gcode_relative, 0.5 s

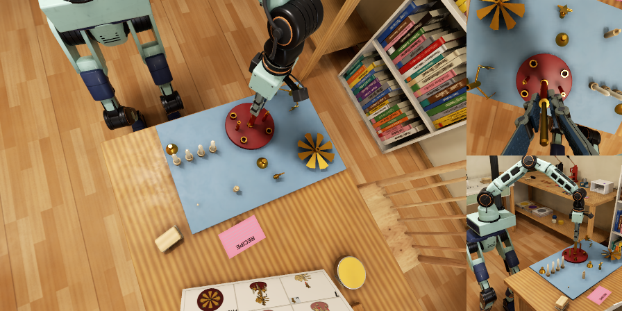R 500 354 153, 0 0 -100, 55 -83 0, 17. Base. Camera 737 123 701, -22 19 -96, 36 93 10

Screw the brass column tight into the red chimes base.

G91 G1 X0.0 Y0.0 Z0.0 A0.0 B0.0 C-0.2 S31.5
